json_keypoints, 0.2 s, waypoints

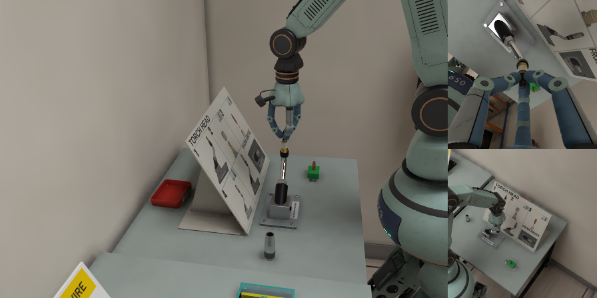R 305 -160 214, 0 0 -100, 7 -100 0, 6, tips 0 -11 146, 11 5 147, -7 7 146. Base. Camera 465 945 722, 1 -90 -44, -100 1 -4
{"arm": {"points": [305.0, -159.8, 334.5, 304.5, -146.9, 214.5, 306.4, -172.9, 214.5], "thumb": [0.0, -11.1, 146.0], "index": [11.3, 4.7, 147.2], "middle": [-6.6, 7.3, 146.1]}, "base": [0.0, 0.0, 0.000]}

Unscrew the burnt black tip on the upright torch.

{"arm": {"points": [306.3, -159.5, 334.5, 298.0, -154.4, 214.5, 314.7, -165.4, 214.5], "thumb": [-1.0, -3.0, 142.0], "index": [0.0, -6.9, 139.2], "middle": [2.6, 3.2, 140.9]}, "base": [0.5, -0.5, 0.000]}
